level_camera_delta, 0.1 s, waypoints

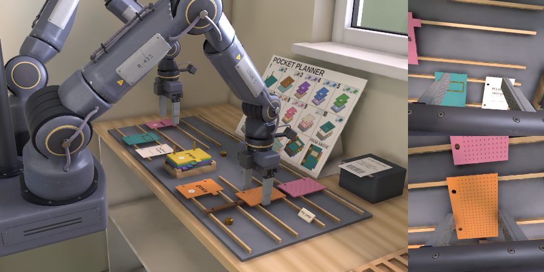R 132 523 1001, 0 100 -1, 49 0 -87, 69. L -109 452 1388, 0 100 0, 49 0 -87, 83. Base. Camera 552, 0 35 94, 100 -1 0

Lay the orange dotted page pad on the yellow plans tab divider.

R501500500500501500492 L485510555501500499500 B500500500
